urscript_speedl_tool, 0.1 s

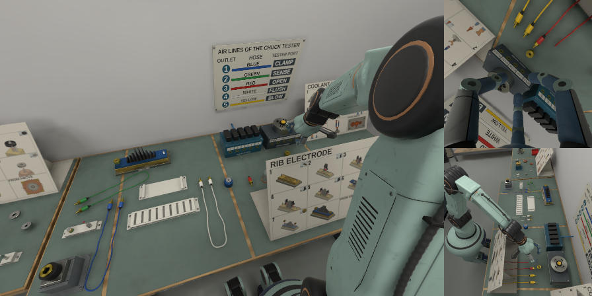R 322 477 539, 10 88 47, -89 29 -34, 41, tips 0 -29 146, 25 15 146, -25 15 146. Base. Camera 650, 0 72 69, 100 0 0

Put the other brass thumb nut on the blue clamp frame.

speedl(in_tool([0.001, -0.008, 0.105, -0.26, 0.28, 0.12]), a=5)
rq_move(180)
set_thumb([0.000, 0.000, 0.000])
set_index([0.000, 0.000, 0.000])
set_middle([0.000, 0.000, 0.000])
set_base([0.000, 0.000, 0.00])
